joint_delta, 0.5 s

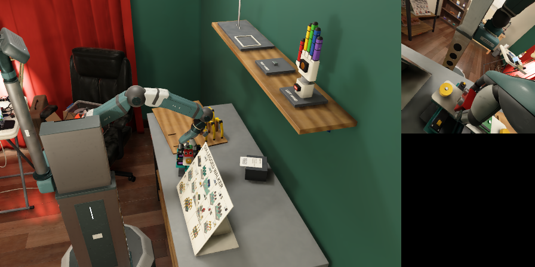R joints 94 52 67 92 -167, -2 -516 110, -14 -8 -99, 25 96 -11, 26, tips 16 17 125, 14 72 124, 7 45 63. Torso joints 602. Base. Camera -1399 -199 1258, 79 -22 -58, -26 -96 0

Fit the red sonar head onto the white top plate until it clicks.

R500499505490499485t503535489i505470490m500500500 T499 B500500500
